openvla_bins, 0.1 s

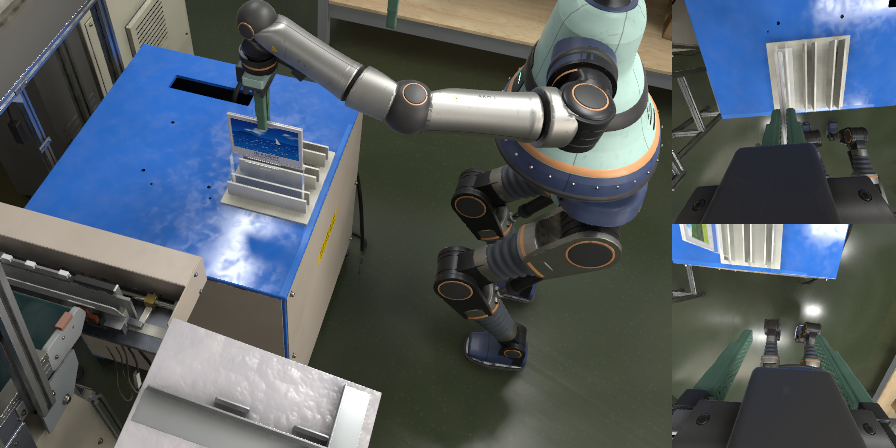R 113 -403 1243, -4 59 81, 28 -77 58, 80. L -138 -198 1283, -4 59 81, 27 -77 58, 6. Camera 1172, 4 -59 -81

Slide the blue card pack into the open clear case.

128 128 128 128 128 128 255 128 128 130 128 128 128 0
